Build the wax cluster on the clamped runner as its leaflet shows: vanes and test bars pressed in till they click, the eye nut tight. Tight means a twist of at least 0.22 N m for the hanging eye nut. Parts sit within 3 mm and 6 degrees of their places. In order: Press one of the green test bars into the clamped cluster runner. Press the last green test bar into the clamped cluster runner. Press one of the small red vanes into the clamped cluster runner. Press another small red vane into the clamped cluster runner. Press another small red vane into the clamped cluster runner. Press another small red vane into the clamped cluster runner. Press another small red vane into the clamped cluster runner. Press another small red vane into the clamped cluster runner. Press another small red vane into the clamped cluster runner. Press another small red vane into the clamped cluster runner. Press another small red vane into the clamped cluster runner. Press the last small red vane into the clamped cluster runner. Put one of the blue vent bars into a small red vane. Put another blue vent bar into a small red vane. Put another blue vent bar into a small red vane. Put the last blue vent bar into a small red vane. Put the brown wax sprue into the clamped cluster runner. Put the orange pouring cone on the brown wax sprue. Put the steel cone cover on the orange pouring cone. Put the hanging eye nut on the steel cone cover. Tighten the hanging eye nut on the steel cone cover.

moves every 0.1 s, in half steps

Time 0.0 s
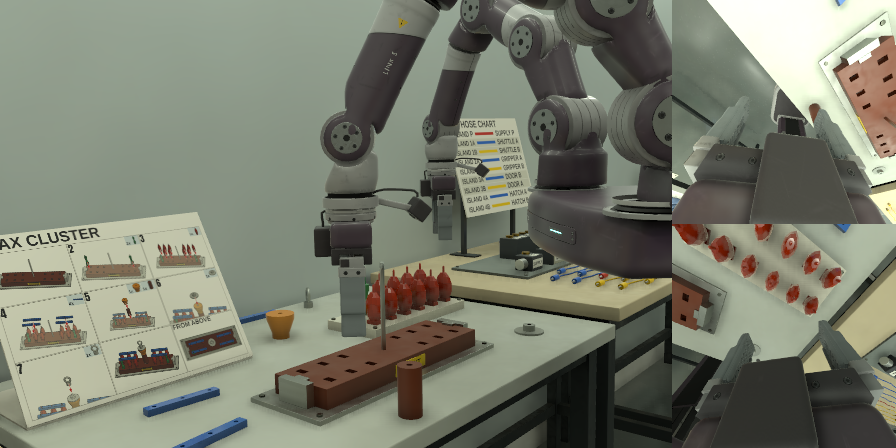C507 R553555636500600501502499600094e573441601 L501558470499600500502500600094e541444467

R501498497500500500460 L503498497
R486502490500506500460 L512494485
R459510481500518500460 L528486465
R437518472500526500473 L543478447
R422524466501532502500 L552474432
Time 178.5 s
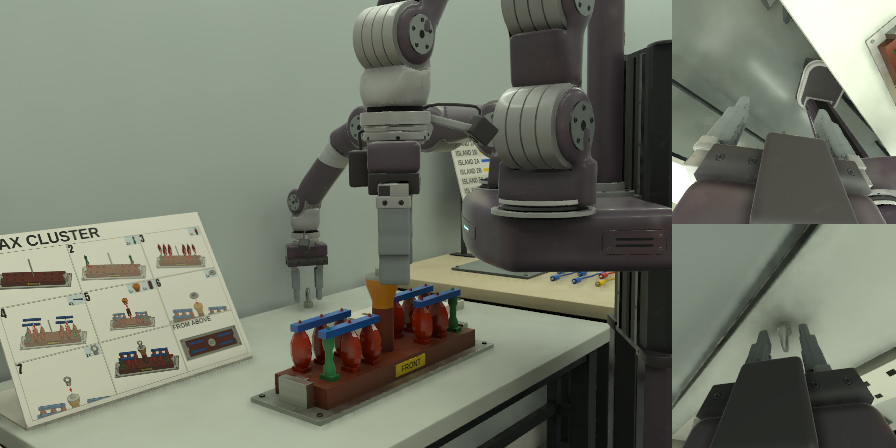C507 R477594665500600500598500519042e517495627 L512534429499600500512500599094e547427463

R502498499501500502460
R502498499501500502460
R502498499500500500472
hold
R501492497
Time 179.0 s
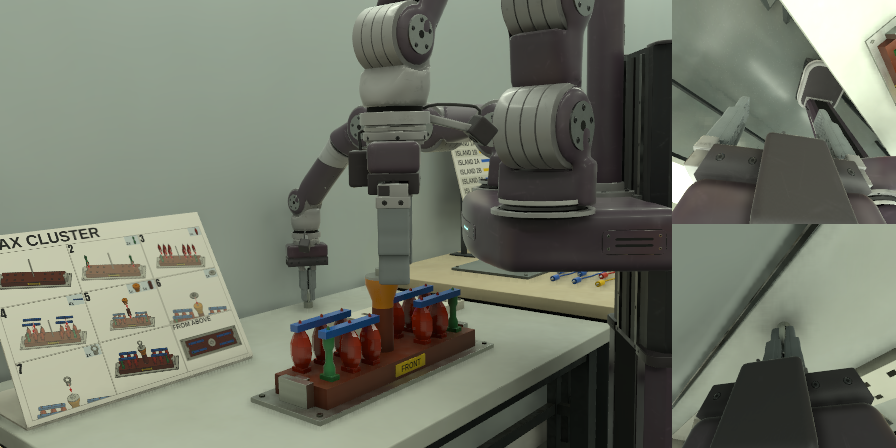C507 R477594665499600500598501519008e517495628 L512534430499600500512500599094e547427463

R502468495500498500500
R505438490500494500500
R509418478500484500500
R513414464500474500500
R517424452499468498500
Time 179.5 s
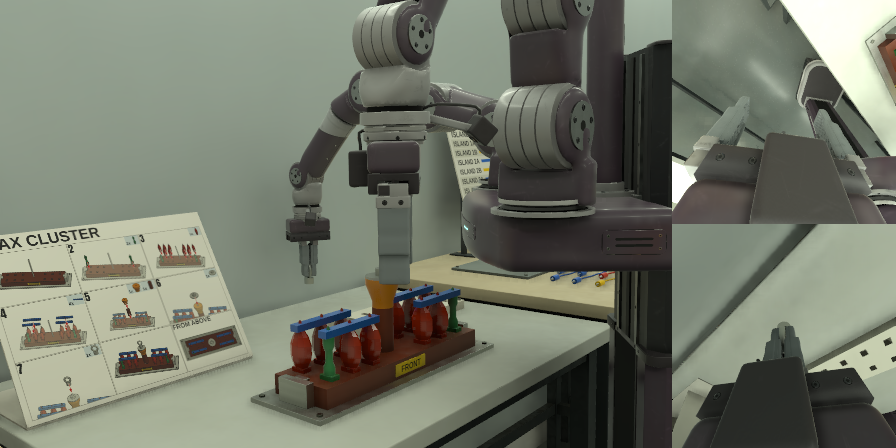C507 R479576659498600501594501533008e518477624 L512534430499600500512500599094e547427463

R519438446499466498500
R520450444499464498500
R520460444497462499500
R520466444497462499500
R520470444500464500500
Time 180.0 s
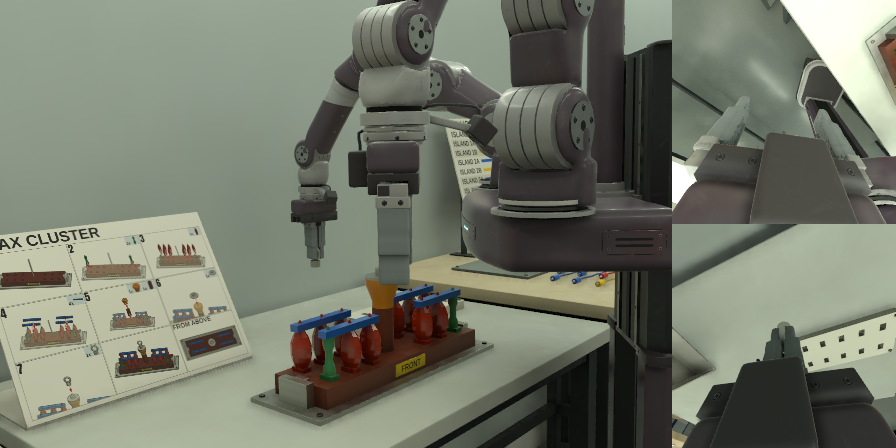C507 R484565644499600501578500563008e521459616 L512534430499600500512500599094e547427463

R520474444500464500500
R518476445497462499500
R518478445497462499500
R520482444499464498500
R520484444500464500500
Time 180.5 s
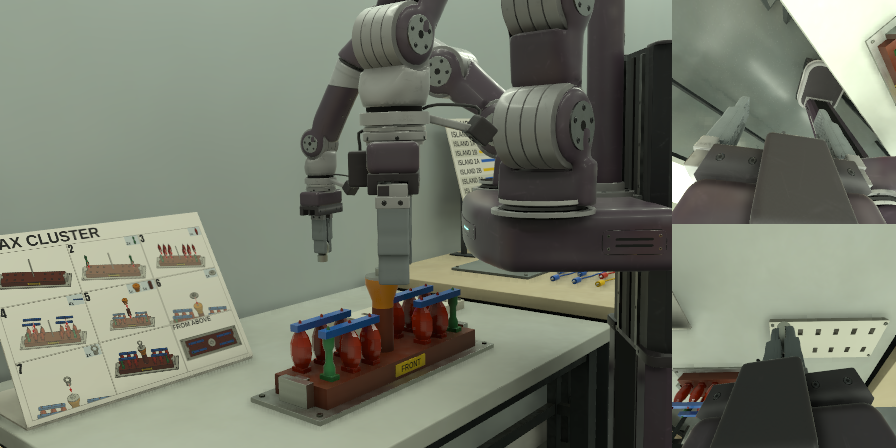C507 R488560628499600501551500586008e523448607 L512534429499600500512500599094e547427463

R520484444500462500500
R520484444500462500500
R521486446497464499500
R521486446497464499500
R518486445500464500500
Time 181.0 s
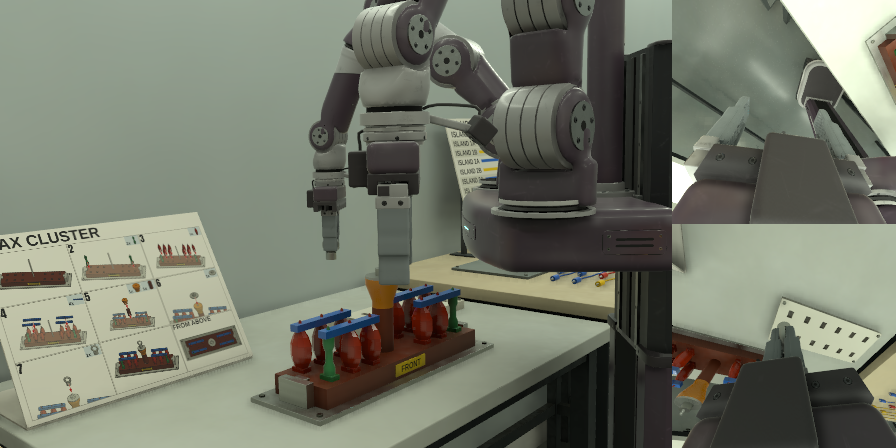C507 R493557613499600501518500598008e526441598 L512534429499600500512500599094e547427463

R518486445500464500500
R519486446498464501500
R521486446498464501500
R521486446499464498500
R520486444499464498500
